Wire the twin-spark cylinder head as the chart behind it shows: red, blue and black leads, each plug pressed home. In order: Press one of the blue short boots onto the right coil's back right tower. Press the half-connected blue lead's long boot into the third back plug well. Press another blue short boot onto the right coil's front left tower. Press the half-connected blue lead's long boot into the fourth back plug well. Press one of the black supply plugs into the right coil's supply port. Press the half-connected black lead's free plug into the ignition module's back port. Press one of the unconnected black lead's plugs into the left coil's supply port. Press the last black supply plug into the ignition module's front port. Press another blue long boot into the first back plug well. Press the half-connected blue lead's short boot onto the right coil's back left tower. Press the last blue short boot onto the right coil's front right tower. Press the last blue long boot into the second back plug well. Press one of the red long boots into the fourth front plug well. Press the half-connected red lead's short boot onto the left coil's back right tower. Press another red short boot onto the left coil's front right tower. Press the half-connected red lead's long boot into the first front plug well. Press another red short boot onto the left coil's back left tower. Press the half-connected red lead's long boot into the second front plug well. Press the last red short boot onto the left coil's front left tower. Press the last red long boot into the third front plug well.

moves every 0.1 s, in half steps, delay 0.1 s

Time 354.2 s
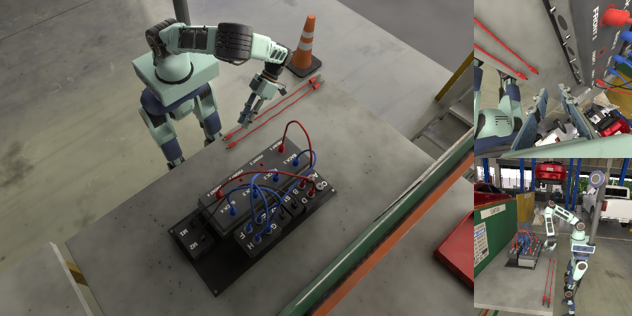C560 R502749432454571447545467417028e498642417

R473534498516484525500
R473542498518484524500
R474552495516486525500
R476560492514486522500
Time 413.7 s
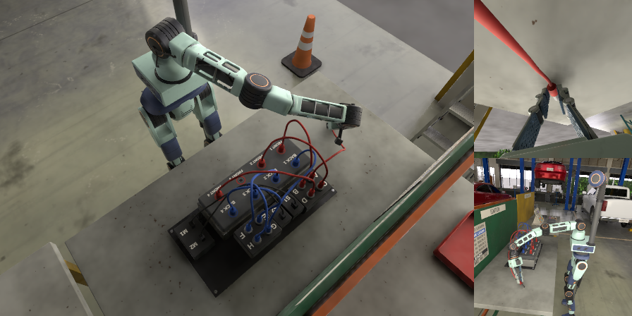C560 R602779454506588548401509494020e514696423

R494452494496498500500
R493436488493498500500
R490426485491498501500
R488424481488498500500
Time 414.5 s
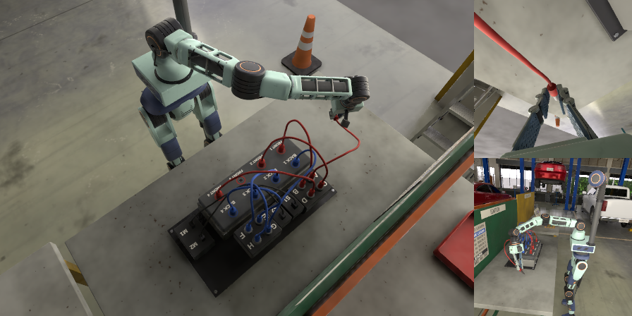C560 R598752447505594534401510490020e508674414

R480424472485494498500
R480426472485496498500
R478424472485494498500
R476426470483494499500
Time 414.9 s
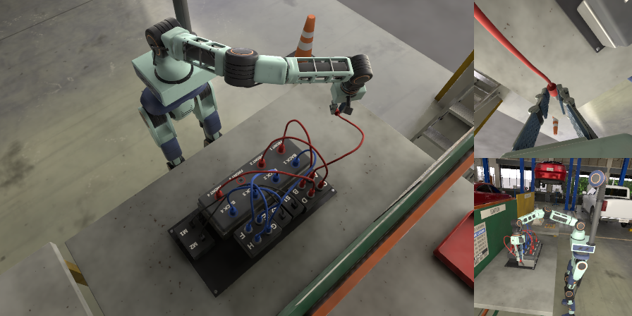C560 R593735441507597523402510485020e503659412

R479428466483494499500
R481430465483494496500
R476434465485494498500
R476434465485494498500
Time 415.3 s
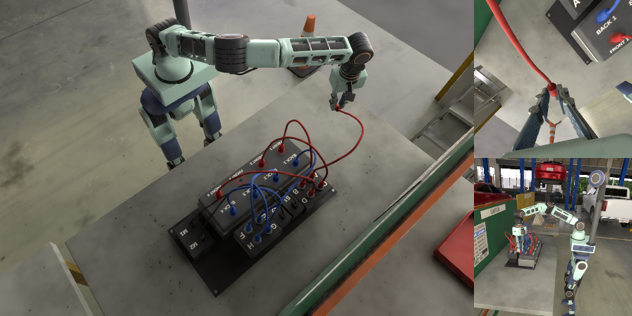C560 R589722435508599512403510479020e496646411

R476436465485494498500
R475436464483494499500
R474436462484494501500
R473438460486494500500
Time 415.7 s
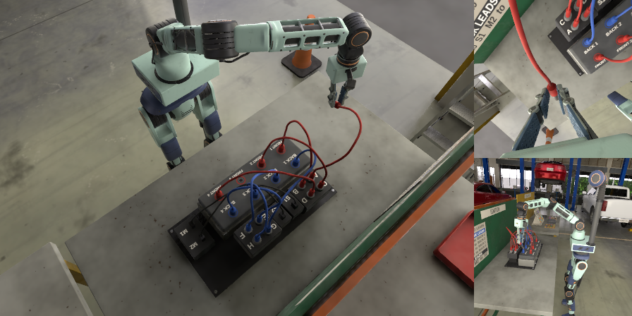C560 R583706426510600499404509473020e490636412

R471442457486494500500
R465442456486494500500
R465444456486496500500
R463446455486496500500
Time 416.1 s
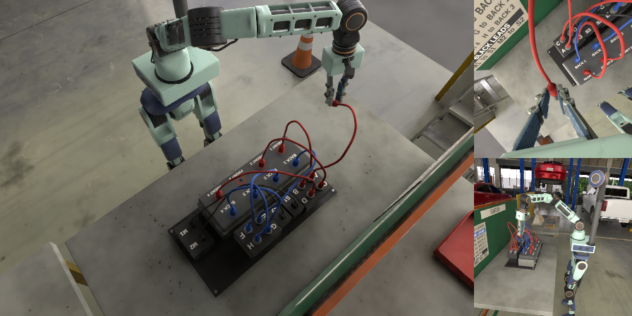C560 R576695417511599490405507468020e482628413

R461450453486496500500
R458456451486496500500
R453462451486496500500
R450466454486498500500
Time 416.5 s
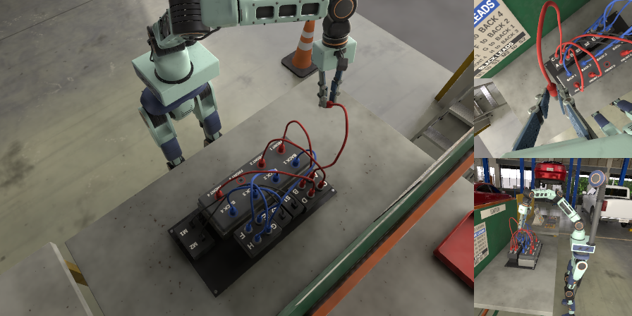C560 R568684407512597479407504465020e472620414

R444470455487500501500
R439476455487502501500
R436482455487502501500
R432488455487504501500
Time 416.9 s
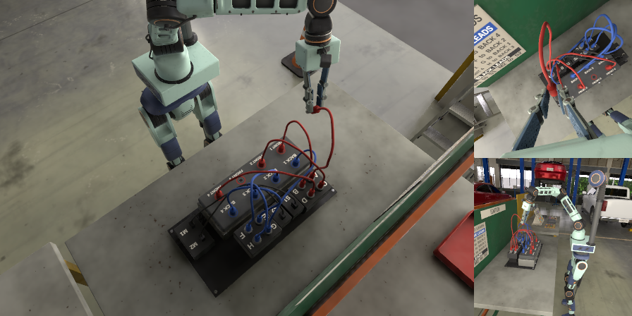C560 R554678396512594468407500464020e459614415

R430494456486506500500
R427502463486506500500
R426512468487508501500
R428520472485510502500
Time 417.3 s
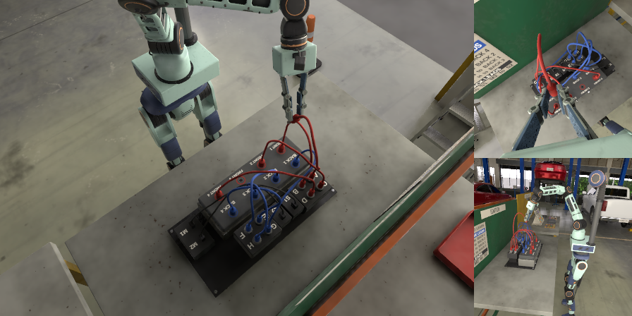C560 R538677387511590458405497468020e445607420

R432526474485512502500
R431534480486512500500
R431538484486512500500
R434542485486514500500
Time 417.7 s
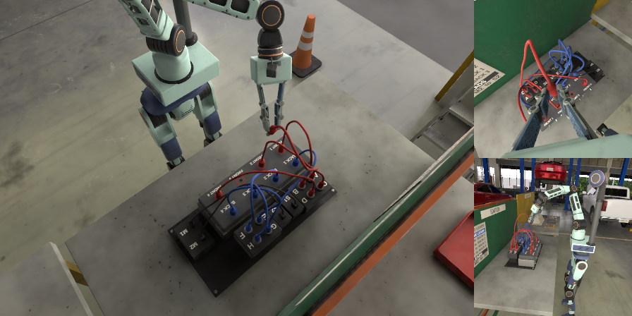C560 R525683382508585448403494475020e434603427

R439546486486514500500
R441556489485514498500
R445562492485514498500
R454568494486514497500
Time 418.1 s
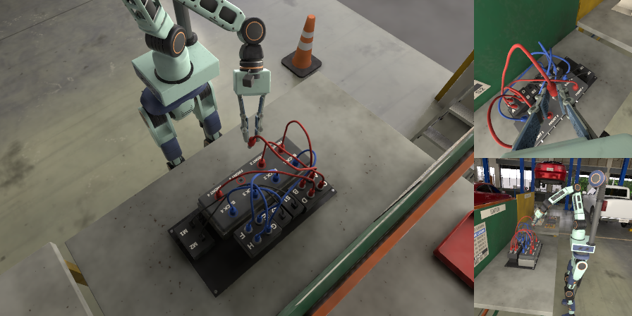C560 R510696379502577437401493487020e431599436

R465572496486512497500
R472576496486512497500
R478578499488512496500
R487580501490510495500e542546417
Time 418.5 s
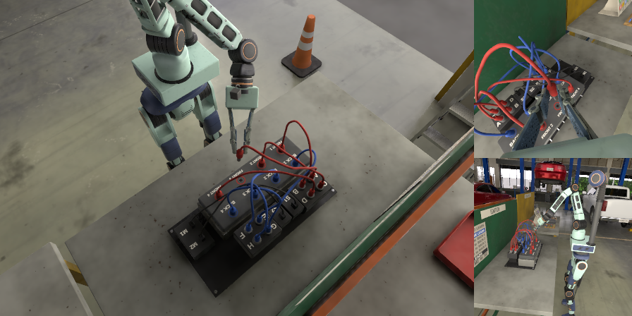C560 R503710377498571429400494496020e438599435

R493580504489510493500e550558410
R500574504490508495500e555562418
R507566503492506495500e556560432
R508556502495504496500e549554446
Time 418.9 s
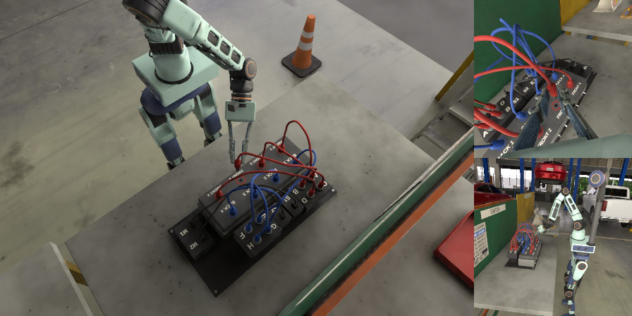C560 R502729378496564423400498504020e449611416

R508548502496502498500e542548457
R508540502496502498500e535542469
R507532503e526534477
R504524502
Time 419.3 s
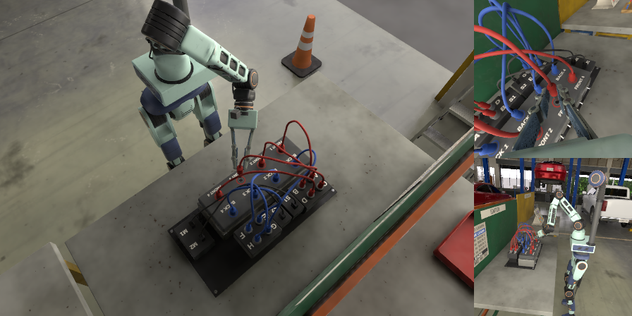C560 R504739378495562421400500506020e458622406

R503516501
R502510499
hold
hold
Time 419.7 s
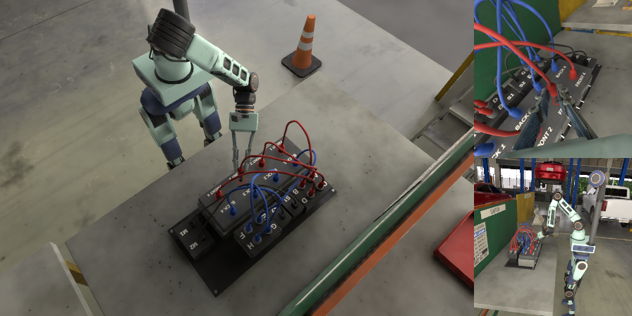C560 R504742378495562421400500506020e461626404

hold
R500502500497500499500
R500506500496502500500
R500510500495502503500
R502510499497502502500
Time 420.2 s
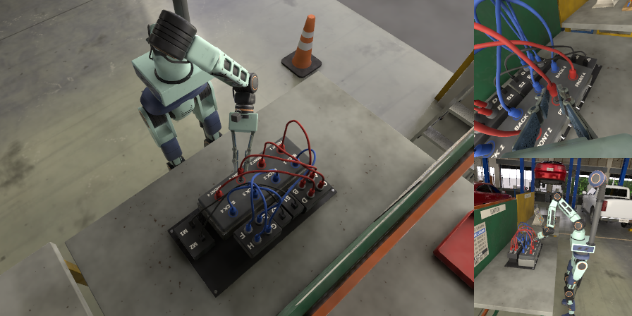C560 R504743378495560421400500506020e463627403

R502508499
R501506502
R501508502
R501510502
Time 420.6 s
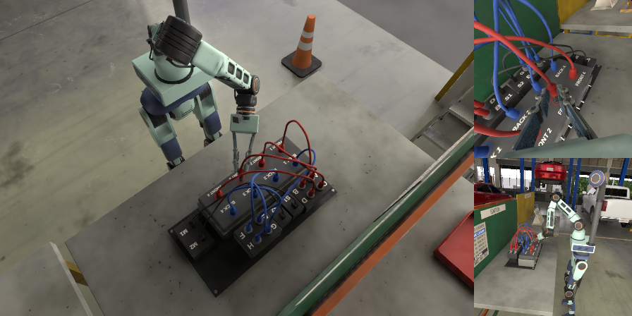C560 R504745378494559420400499507020e465629402

R500510500
R500510500
R500512500
R500512500
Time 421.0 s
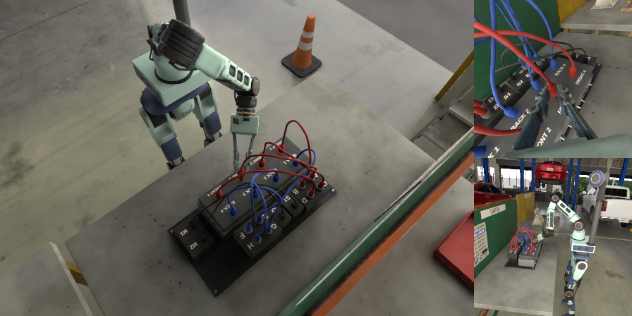C560 R504747378494559420400499507020e467631401

R500510500
R500508500
R500510500
R500512500
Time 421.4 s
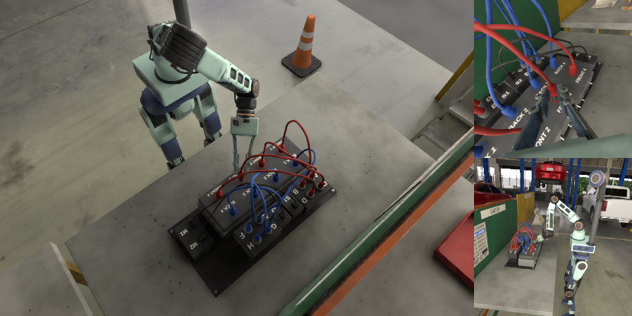C560 R504749378494559419400499507020e468633400

R500514500
R500512500
R500512500
R500514500e499514491
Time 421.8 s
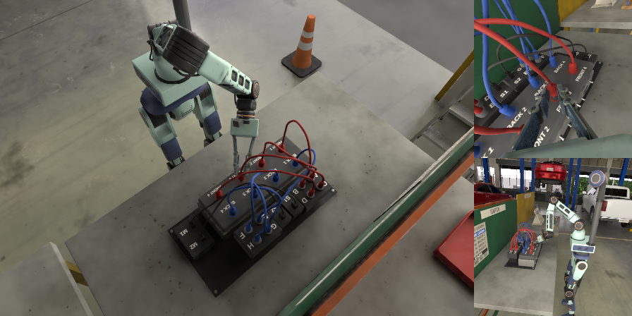C560 R504751378494559419400499507020e469635400

R501516497
R501520497
R502522499
R502522499
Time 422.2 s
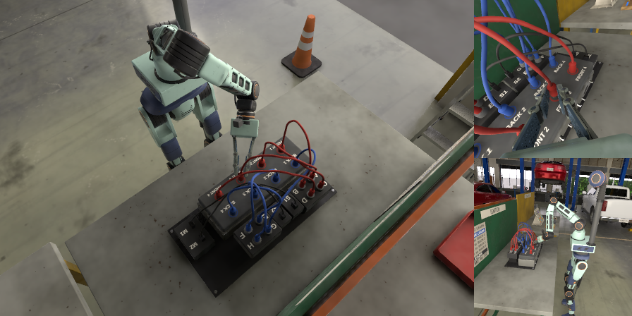C560 R504752378494558419400499507020e470637399

R502520499
R500520500
R500520500
R500522500
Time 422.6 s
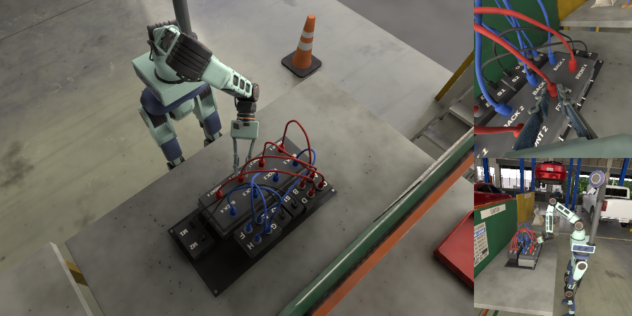C560 R504754378493558419400499507020e471639398

R502522499
R502522499
R502526499
R502502496502500499500
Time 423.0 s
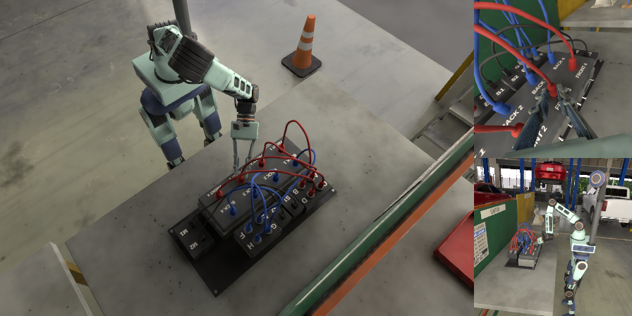C560 R504755378493557418400499508020e472640398

R502502499504500500500
hold
hold
hold
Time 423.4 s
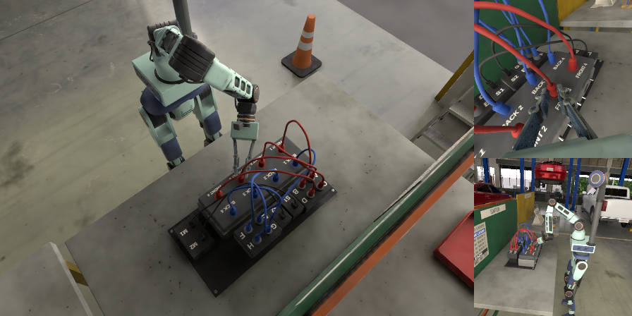C560 R504755378493557418400499508020e472640398

hold
R502500499504500500500
R502498499
R500496500
hold
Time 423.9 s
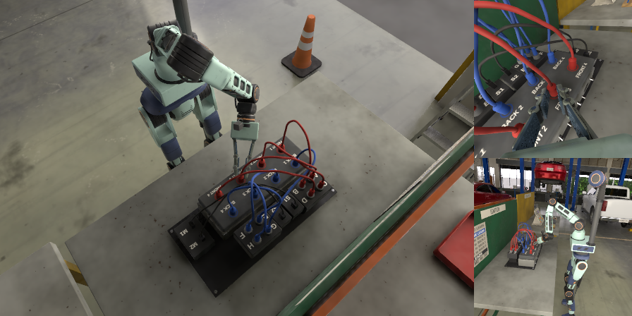C560 R504755378493559419400499508020e471639398

R500496500
hold
hold
R500496500499500498500
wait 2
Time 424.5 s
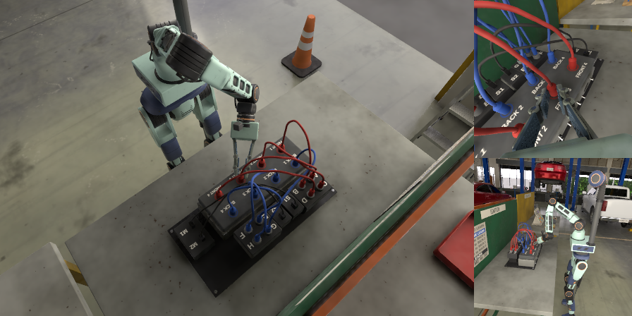C560 R504755378493559420400499507020e470638398

R500500500498500501525
R500502500
hold
hold
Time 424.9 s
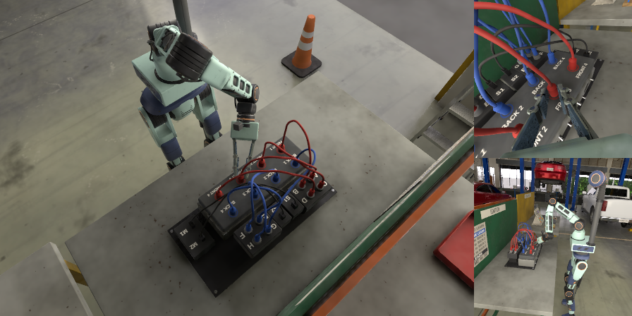C560 R504755377493559420400499507024e471638398

R501496509
R503488520
R501480532
R500474542501502502500e506484513
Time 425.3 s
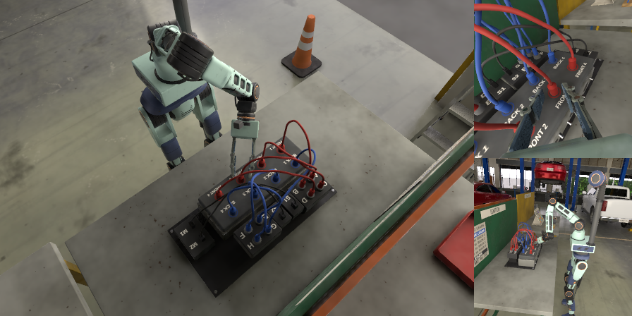C560 R504754379493559419400499507045e472638399

R501466554505504504500e504478518
R500462561507504507500e509470525
R502462567507504507500e512470528
R503466569509506506500
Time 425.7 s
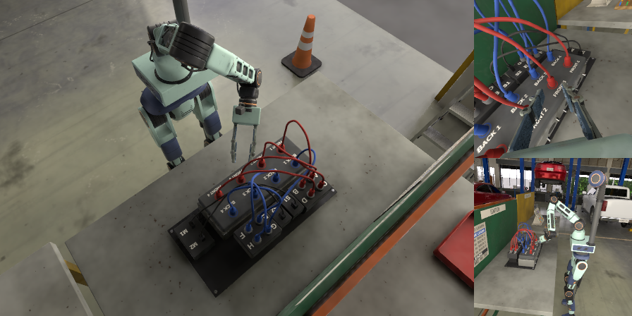C560 R505748389491561421400497509045e473632403

R506470570509508504500
R510470569509506504500
R516472568508506502500e517488523
R521472567507506500500e520494521
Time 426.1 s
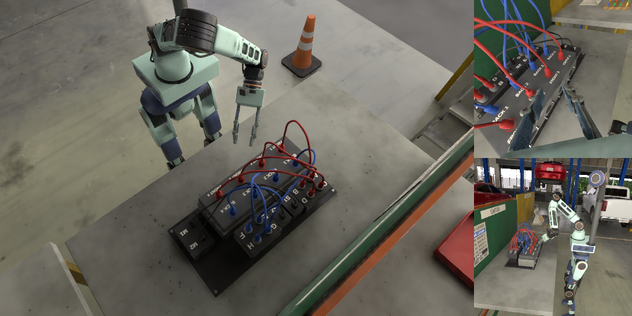C560 R506739406486566426401493512045e476627410

R527472566506506499500e525494525
R534472566506504499500e529494527
R539474566506504499500e531498528
R537476564505504497500e531500528
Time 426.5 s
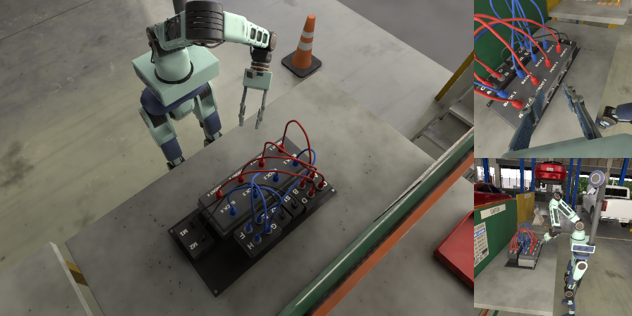C560 R512733421484569430401493516045e481625415

R535476560503504498500e531502528
R538476561503504498500e532504529
R542478559504504495500e533504531
R544480560504504495500e533506531
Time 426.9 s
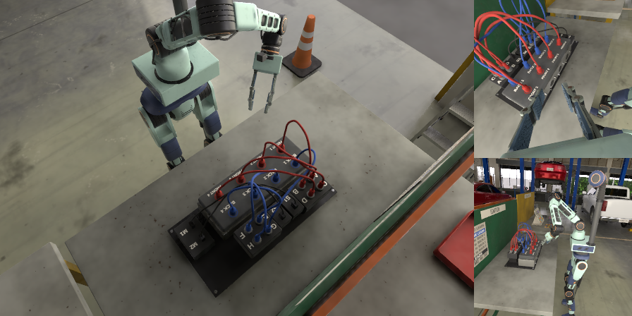C560 R519728433483572432402494518045e488626421

R545478557502504496500e530500540
R545478557502502496500e525486555
R542480552502502496500e522486550
R536482546502502496500e521498534
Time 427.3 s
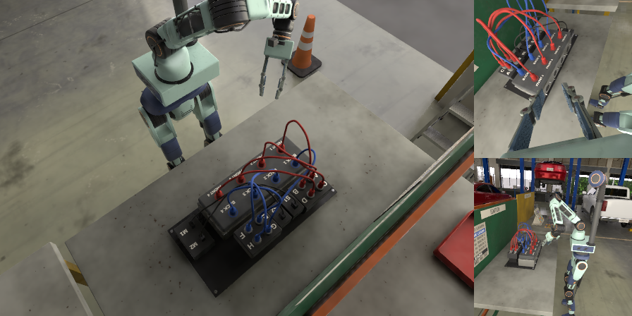C560 R529723446483574435402496521045e495625430

R529488536
R525490529501502497500
R520494521
R513496513502500499500e502494518
